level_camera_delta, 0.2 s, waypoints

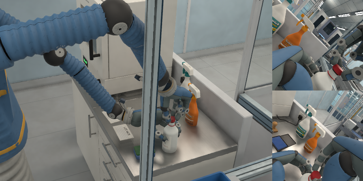R 189 945 1346, 0 100 0, 71 0 70, 22, tips 27 51 197, 42 100 199, 11 97 198, -18 69 90. L 189 1051 1354, 58 21 -79, -80 0 -59, 63, tips 27 -27 198, 37 -116 200, 7 -116 199, -22 -115 194. Camera 1143, 1 51 86, 100 -2 0

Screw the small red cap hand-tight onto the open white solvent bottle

R501503499500500500485t502521494i498488496m500493497r500500500 L500499500500500500485t500469494i500518497m500509498r500505499
